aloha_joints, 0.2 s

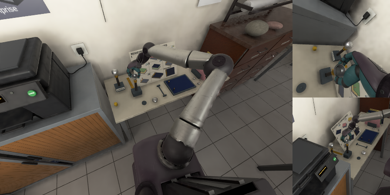R joints 46 61 76 88 -42 49 -30, 593 77 210, -5 -3 -100, 54 84 -6, 40, tips 15 17 124, 24 72 125, 7 73 125, -10 42 56, -22 42 51. Torso joints 622. Camera 12 135 776, 55 -14 -82, -24 -97 0
[0.798, 1.058, 1.331, 1.531, -0.734, 0.857, -0.516, 0.42, 0.015, 0.017, 0.124, 0.024, 0.072, 0.125, 0.007, 0.073, 0.125, -0.010, 0.042, 0.056, -0.022, 0.042, 0.051, 0.622]

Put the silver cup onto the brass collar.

[0.797, 1.059, 1.330, 1.532, -0.735, 0.856, -0.515, 0.26, 0.018, 0.040, 0.119, 0.023, 0.061, 0.123, 0.006, 0.060, 0.122, -0.011, 0.043, 0.056, -0.021, 0.042, 0.051, 0.622]
